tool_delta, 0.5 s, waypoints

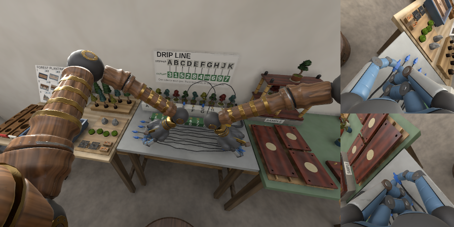R 387 642 389, 68 72 -10, -72 69 10, 0, tips 0 32 124, 14 1 176, 0 -28 67, -15 1 176. L -148 638 459, -69 72 5, -72 -69 6, 0, tips 0 -32 124, 15 -1 176, 0 28 67, -14 -1 176. Base. Camera 699, 0 68 73, 100 0 0

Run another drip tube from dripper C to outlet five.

R451440411476523530500t500502496i496500498m501536459r505500497 L431566395529510486501t500498495i495500497m501464459r505500497 B500500500
